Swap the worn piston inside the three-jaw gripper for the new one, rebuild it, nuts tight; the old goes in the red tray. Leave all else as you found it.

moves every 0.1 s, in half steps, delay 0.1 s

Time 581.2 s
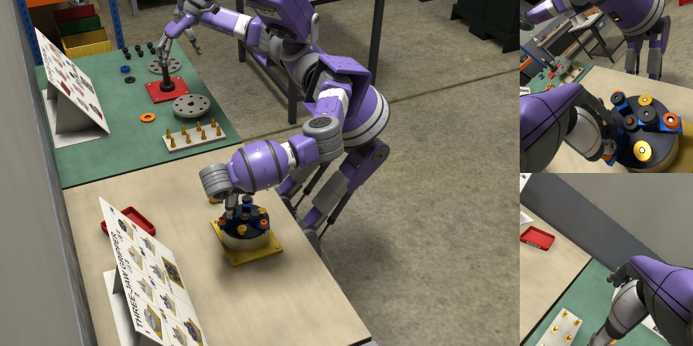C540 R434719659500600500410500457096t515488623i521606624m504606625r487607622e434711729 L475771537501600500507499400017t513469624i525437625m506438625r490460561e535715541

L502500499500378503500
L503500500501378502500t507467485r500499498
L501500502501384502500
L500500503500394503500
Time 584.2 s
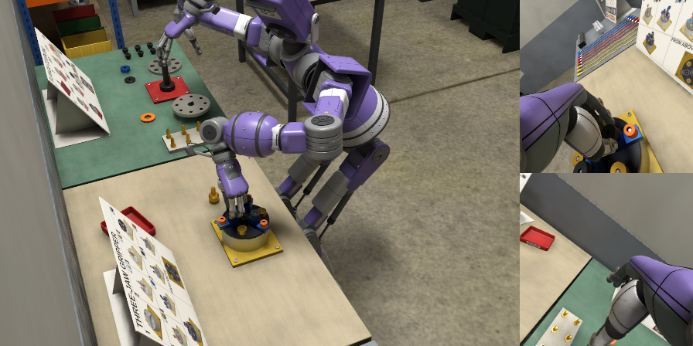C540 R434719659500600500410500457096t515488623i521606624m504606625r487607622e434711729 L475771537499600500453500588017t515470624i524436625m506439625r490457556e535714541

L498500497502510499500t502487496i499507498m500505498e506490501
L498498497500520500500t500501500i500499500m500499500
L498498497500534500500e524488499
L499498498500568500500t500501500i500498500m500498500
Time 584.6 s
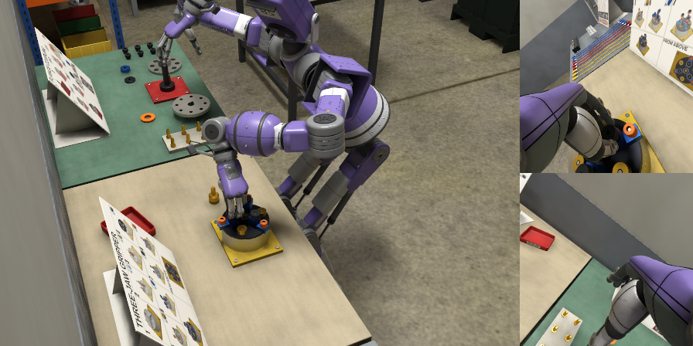C540 R434719659500600500410500457096t515488623i521606624m504606625r487607622e434711729 L475771537500600500462500592021t515472624i524435625m506438625r490457556e537713541

L499496498500600500500t500501500i500498500m500498500
L500498500500616500500t500503500i500495500m500496500
L500500500500622500500t500505500m500494500r500502505
L501500502501618502500t500503500i500498500m501495500r500501505
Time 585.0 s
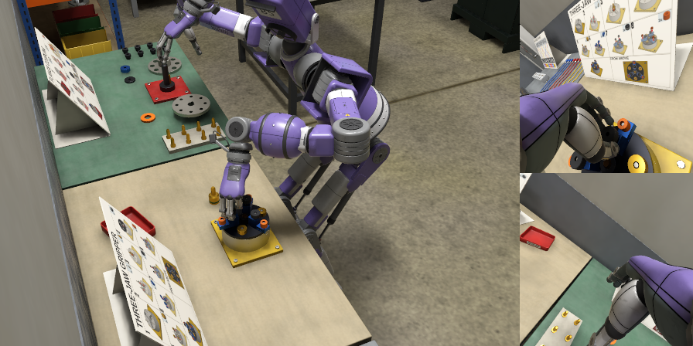C540 R434719659500600500410500457096t515488623i521606624m504606625r487607622e434711729 L475771537501600500531500595027t515475624i524432625m506434625r490457556e552716540

L501500502501614502500r500501505
L500500500500610503500r500501505
L500500497500602503500r500501505
L500500497501596502500t500499500i499500500
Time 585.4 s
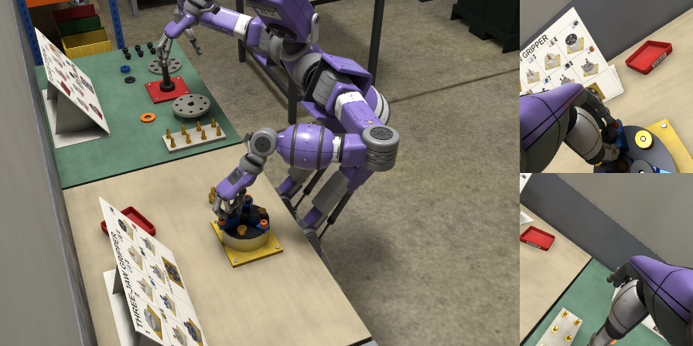C540 R434719659500600500410500457096t515488623i521606624m504606625r487607622e434711729 L475771537501600499590500544032t515477624i524431625m506430625r490459563e571724542

L499498498503594500500
L500498500503598500500r500500501
L500498500501600502500
Re501500502 L500500500501604502500e438476485
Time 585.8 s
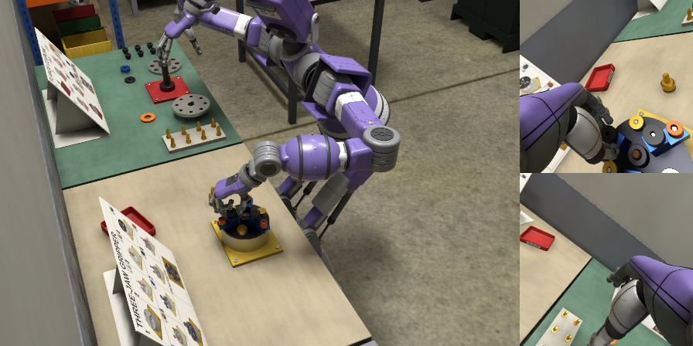C540 R434719659500600500410500457096t515488623i521606624m504606625r487607622e434711729 L475770537501600500598499478031t515476624i523430625m507430625r490460566e572725543

L497500500500610500500
L497498500500614500500
L498500501502620499500
L500500500500624500500e377482502
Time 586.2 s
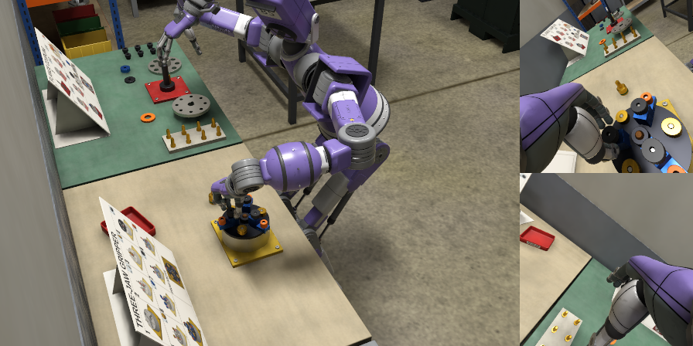C540 R434719659500600500410500457096t515488623i521606624m504606625r487607622e434711729 L475770537500600500553500415031t515476624i523430625m507430625r490460566e556720540

L500500500499622498500
L500500500499622498500
L501502502498624497500e400492522
L500502500498622497500
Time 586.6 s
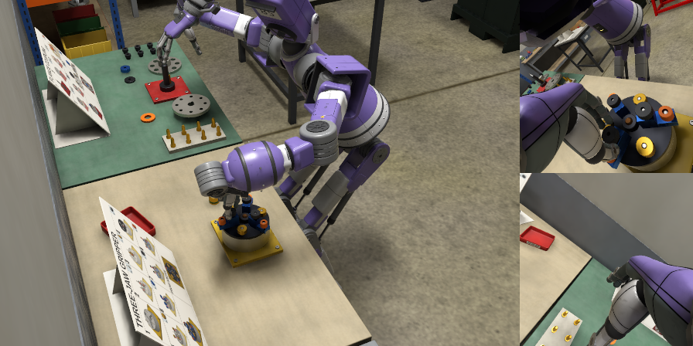C540 R434719659500600500410500457096t515488623i521606624m504606625r487607622e434711729 L475770537499600501471501404031t515476624i523430625m507430625r490460566e533718541

L500502500496622498500e439468525
L500506500498622497500e456458525
L502504499498592497500
L502502499498544497500
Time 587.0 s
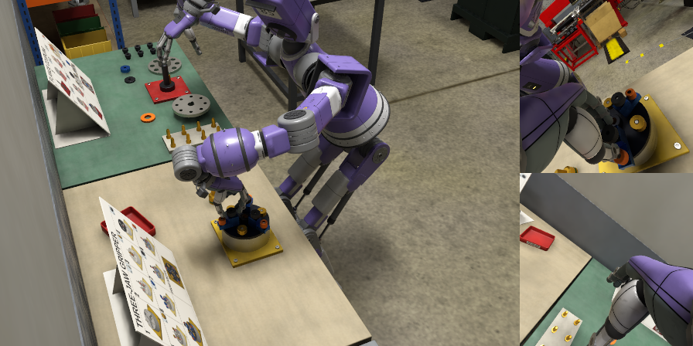C540 R434719659500600500410500457096t515488623i521606624m504606625r487607622e434711729 L475771537500600501409500459031t515476624i523430625m507430625r490460566e520712546

hold
L500500500500502500500
hold
hold
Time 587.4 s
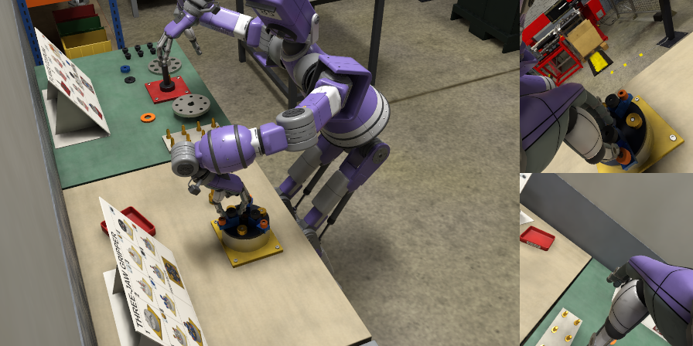C540 R434719659500600500410500457096t515488623i521606624m504606625r487607622e434711729 L475771537500600500405500469031t515476624i523430625m507430625r490460566e519711547

Li500499500
L500500497500496500500t500496500i500504500m500504500
L499500498500494500500
L500500500500494500500t500496500m500504500
L500500500500492500500t500496500i500504500m500504500
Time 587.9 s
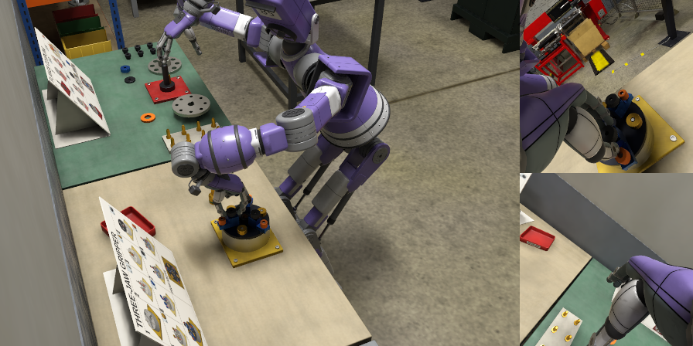C540 R434719659500600500410500457096t515488623i521606624m504606625r487607622e434711729 L475771537500600500406500467026t515473624i523433625m506433625r490460566e519712547

L502502499500488500500t500499500m500504500
L500502500500476500500t500501500i500501500m500502500
L500502500498440501500t501487497i499505499m499505498r500500499e508506494
L500502500500402500500t503473490i499510496m499511495r500500497
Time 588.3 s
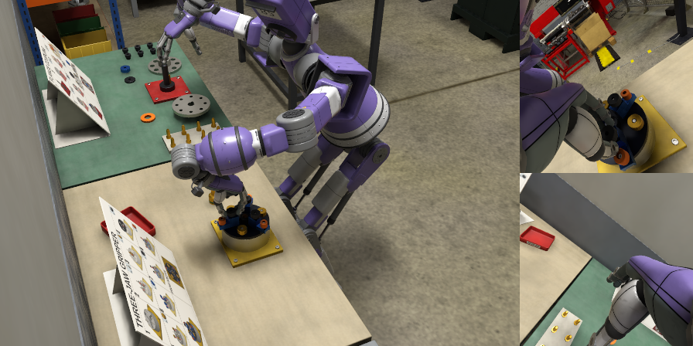C540 R434719659500600500410500457096t515488623i521606624m504606625r487607622e434711729 L475771537500600500409500458023t515473625i524436625m507435625r490460566e519712546

L502500499500384500500t505464484i498516494m499516492e548508483
L502500499500380500500t505466485i498516494r500500497
L500500500500376500500i497517494m500517492r500500497e590502478
L500500500501376502500
